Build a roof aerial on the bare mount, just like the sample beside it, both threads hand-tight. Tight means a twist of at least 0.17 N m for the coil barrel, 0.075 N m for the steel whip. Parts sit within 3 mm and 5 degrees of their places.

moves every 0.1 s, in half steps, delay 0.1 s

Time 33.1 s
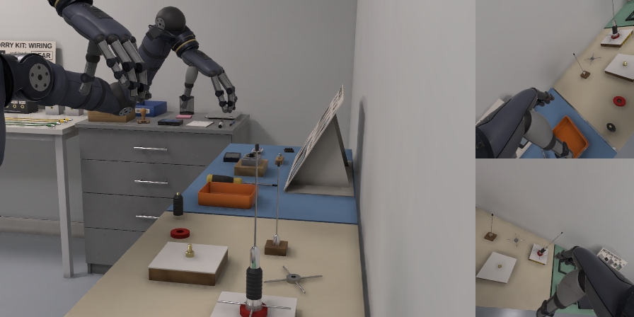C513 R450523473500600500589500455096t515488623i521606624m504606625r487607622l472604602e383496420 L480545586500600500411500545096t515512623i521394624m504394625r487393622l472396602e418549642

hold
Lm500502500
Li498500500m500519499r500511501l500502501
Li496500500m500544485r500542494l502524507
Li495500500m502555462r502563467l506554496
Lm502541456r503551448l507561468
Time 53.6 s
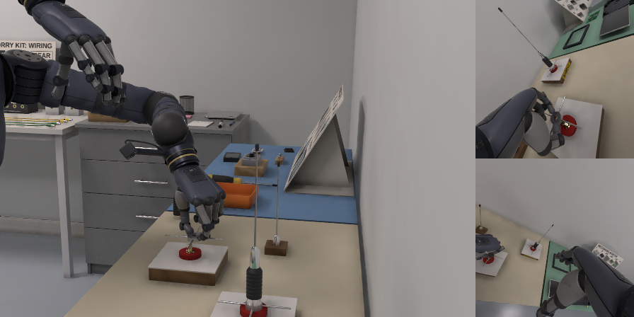C513 R444523460500600500589500455096t515488623i521606624m504606625r487607622l472604602e373499410 L480596498504600494442507581011t517472607i518436608m506455563r490457556l478458551e453550600

L496504501
hold
L500500500
hold
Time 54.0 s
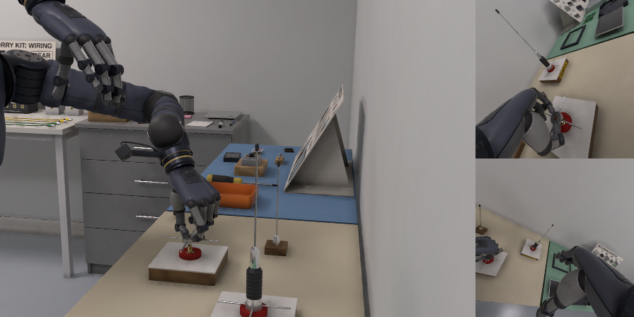C513 R444523460500600500589500455096t515488623i521606624m504606625r487607622l472604602e373499410 L479596498504600494443507582011t517472607i518436608m506455563r490457556l478458551e452550601

hold
L500500500
L501504502497496500500
L501508502496494501500
L500508500
L500506500
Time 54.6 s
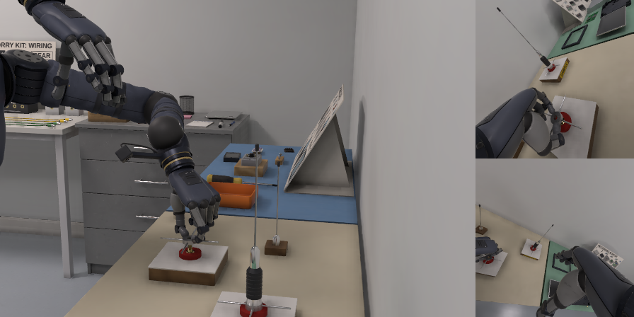C513 R444523460500600500589500455096t515488623i521606624m504606625r487607622l472604602e373499410 L479597498504600493441508580011t517472607i518436608m506455563r490457556l478458551e452550602

L500506500
L500506500
L500508500
L500508500499500498500
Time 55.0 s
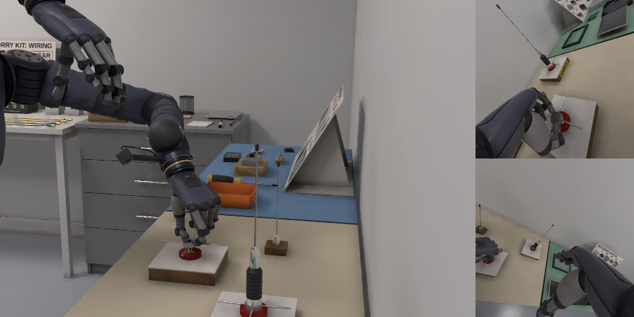C513 R444523460500600500589500455096t515488623i521606624m504606625r487607622l472604602e373499410 L479599498504600492441508580011t517472607i518436608m506455563r490457556l478458551e452551602

L500510500
L498510501
L500510500
L500508500
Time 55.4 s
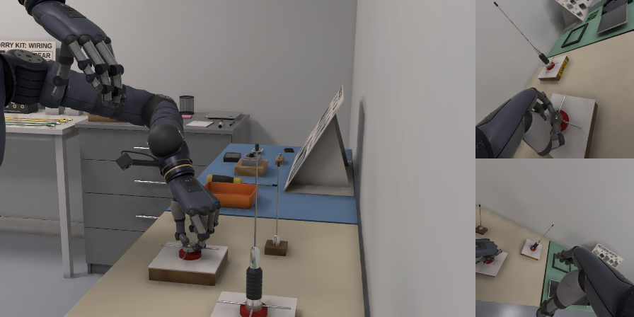C513 R444523460500600500589500455096t515488623i521606624m504606625r487607622l472604602e373499410 L479601498505600492441509580011t517472607i518436608m506455563r490457556l478458551e451552602

hold
hold
Lt500498499i501504498
L500500500t499500500i500501500
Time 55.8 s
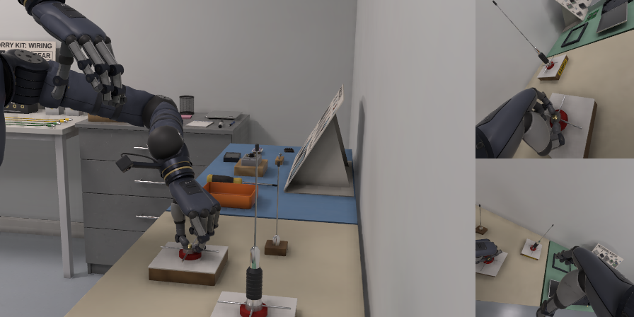C513 R444523460500600500589500455096t515488623i521606624m504606625r487607622l472604602e373499410 L479602498505600492441510580011t518472607i518436608m506455563r490457556l478458551e451553602

L500498500t500502500i500498500
L500494500t500504501i500497500
L500478500t500505501i500496500
L499462506t499508501i499491500m500501503r500501502l500501502
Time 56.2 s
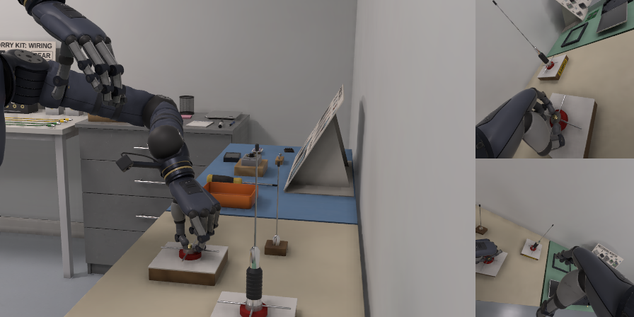C513 R444523460500600500589500455096t515488623i521606624m504606625r487607622l472604602e373499410 L479601498505600492441509580014t517473607i518435608m506455563r490457556l478458551e451552602

L501454530501496502500t499507500i499491500m500501506r500501504
L506456560503490503500t499505499m500500507r500503505l501502506
L510470590501486502500m500500506r500501506l500501503
L511486613504484502500t500500499m500500505l501502504
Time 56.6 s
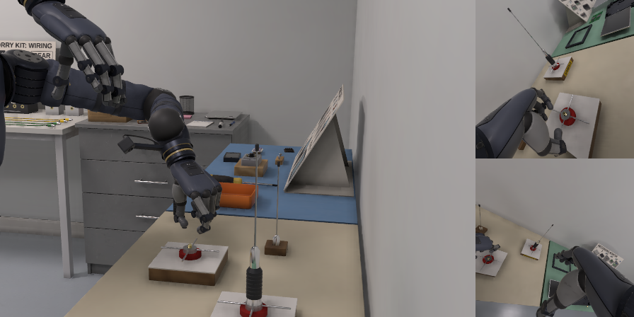C513 R444523459500600500589500455096t515488623i521606624m504606625r487607622l472604602e373499410 L480593505504600493438508578026t516482608i517425608m506456568r490459560l478459554e450548608

L504494621503484503500m500500504r500499503l501501503
L494494622503484503500r500500502
L480494620505484503500r500500502l500500502
L469494616505482503500
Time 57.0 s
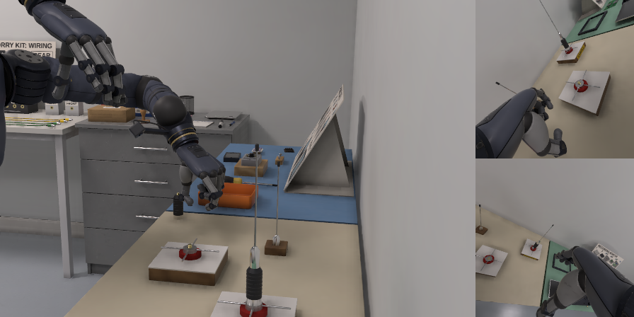C513 R444523460500600500589500455096t515488623i521606624m504606625r487607622l472604602e373499410 L481590530503600495429506570027t516482607i517424608m506456574r490459564l479461558e438541627

L461494613504482505500r500500501
L456494609504482505500
L457494598503482503500
L460496583503486503500
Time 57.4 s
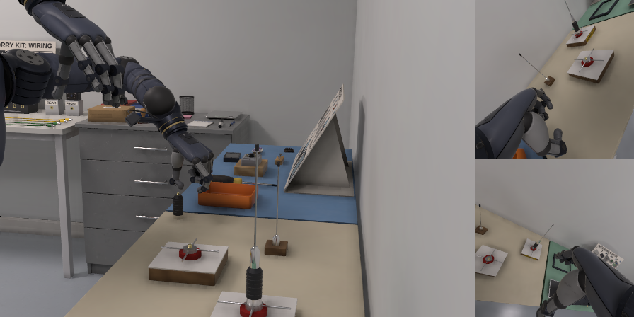C513 R444523460500600500589500455096t515488623i521606624m504606625r487607622l472604602e373499410 L473589556502600498420502560027t516482607i517424608m506456574r490460566l478461559e420529644

L467498561503490503500e437468524
L478498539501494502500
L490498519
L497500505501500502500
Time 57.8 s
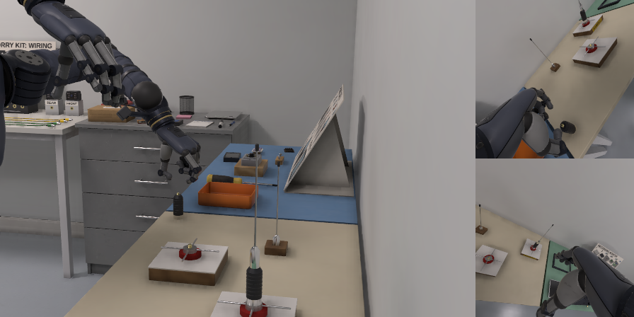C513 R444523460500600500589500455096t515488623i521606624m504606625r487607622l472604602e373499410 L466588570501600499415501553027t516482607i517424608m506456574r490460566l478461559e405521650

hold
L502500499
hold
Lt500502503i499497505
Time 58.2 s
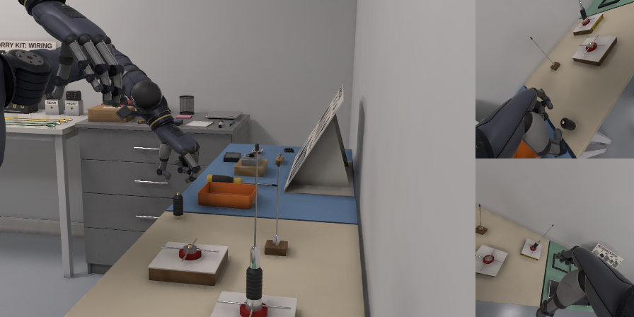C513 R444523460500600500589500455096t515488623i521606624m504606625r487607622l472604602e373499410 L466588570500600500415500553027t516482607i517424608m506456574r490460566l478461559e404520651

Lt502509513i498488514
Lt502519517i498477516
Lt497525512i500475509
Lt498520504
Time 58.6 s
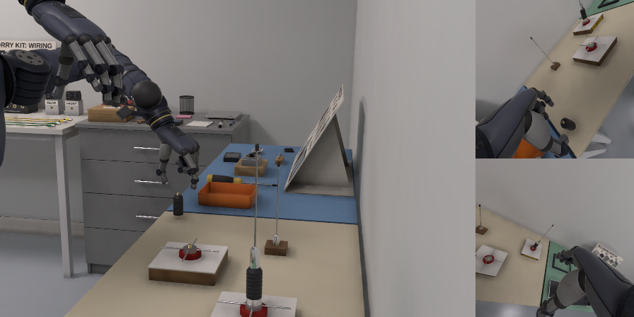C513 R444523460500600500589500455096t515488623i521606624m504606625r487607622l472604602e373499410 L466588570500600500415500553051t518496622i514404624m506456574r490460566l478461559e405521651

Lt499512500
Lt499505499
hold
L500502500t499491501i500504501
L500512500t500483502i500511502
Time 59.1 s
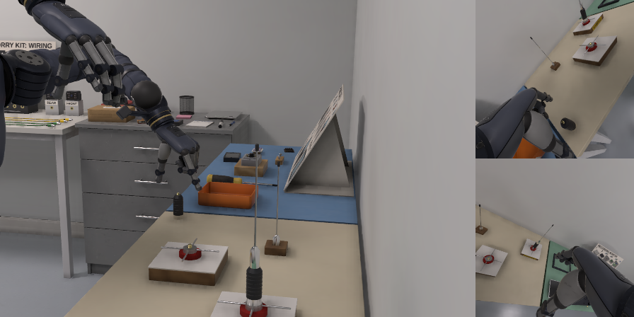C513 R444523460500600500589500455096t515488623i521606624m504606625r487607622l472604602e373499410 L466588570500600500415500553072t515512623i515394624m506456574r490460566l478461559e405521651

L500522500t500485501i500512501
L500528500t500488500i500513500
L500530500t500490500i500511500
L500526500t500487500i500512500
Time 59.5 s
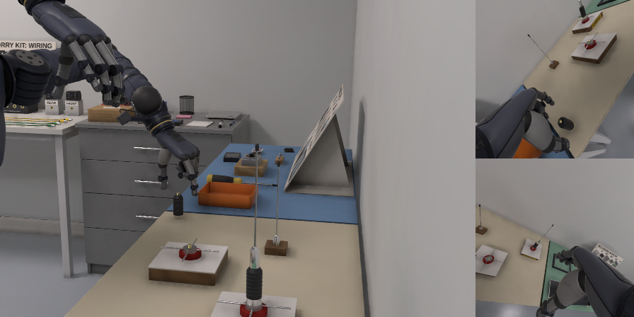C513 R444523460500600500589500455096t515488623i521606624m504606625r487607622l472604602e373499410 L466592570500600500415500553048t515495625i515409625m506456574r490460566l478461559e406521650

L500520500t500494500i500512500
L500514500t500497500i500505500
L500510500t500498500i500505500
L500506500
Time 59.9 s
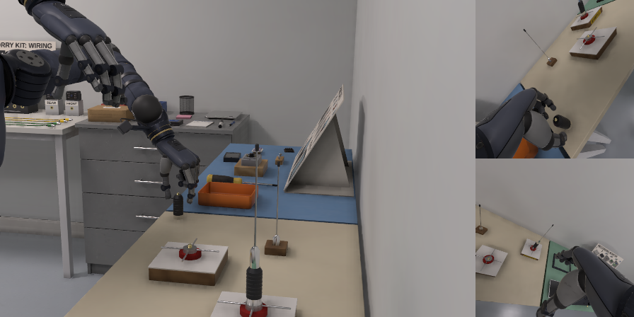C513 R444523460500600500589500455096t515488623i521606624m504606625r487607622l472604602e373499410 L466597570500600500415500553031t515485625i515422625m506456574r490460566l478461559e407522650

Lt500497500
Lt500496499i500505499
Lt500499500i499500500
Lt500497500i500503500
Lt500496500i500504500
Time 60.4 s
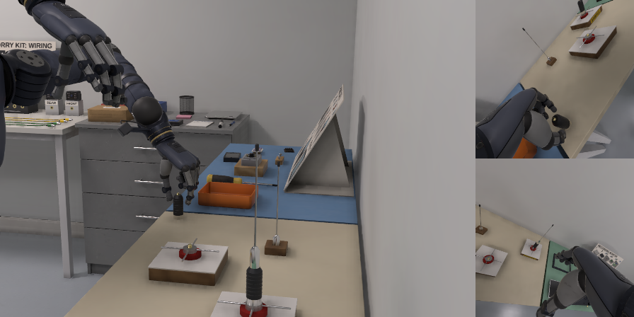C513 R444523460500600500589500455096t515488623i521606624m504606625r487607622l472604602e373499410 L466598570500600500415500553025t515481624i515426625m506456574r490460566l478461559e408522650

Lt500495500i500505500
Lt500495500i500505500
Lt500496500i500504500
Lt500496500i500505500
